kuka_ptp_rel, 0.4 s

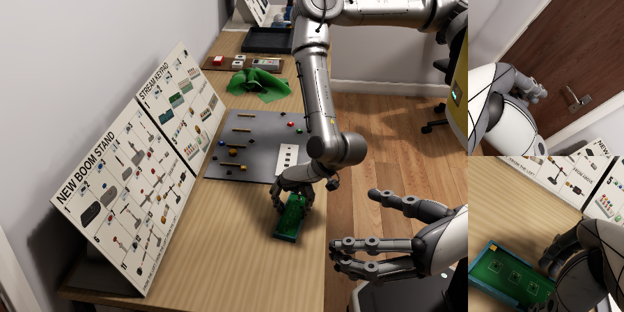R joints 103 9 -114 97 -117 72 -41, 503 57 34, 1 -1 -100, 95 -32 2, 47, tips 13 19 134, 26 82 136, 7 82 136, -11 43 71. L joints -12 42 58 136 -117 70 -87, 439 466 387, 84 -51 -20, -50 -86 10, 104, tips 9 10 133, 25 -112 135, 6 -113 135, -11 -113 131. Torso joints 692. Base. Camera 558 898 794, 9 -81 -58, -100 -8 -3

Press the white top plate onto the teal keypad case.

R: PTP_REL {A1 1.38, A2 0.90, A3 0.89, A4 1.05, A5 1.17, A6 0.37, A7 -0.57}
R: GRIP(47.1)
